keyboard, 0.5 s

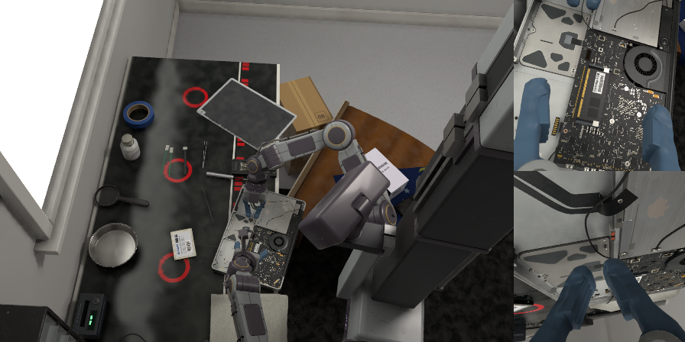R 47 1445 739, -7 83 -56, 99 -2 -16, 8. L 40 1382 584, 21 70 69, 96 0 -29, 72. Base. Camera 1491, 4 85 53, 100 -4 0

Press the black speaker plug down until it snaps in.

R> f1 k1
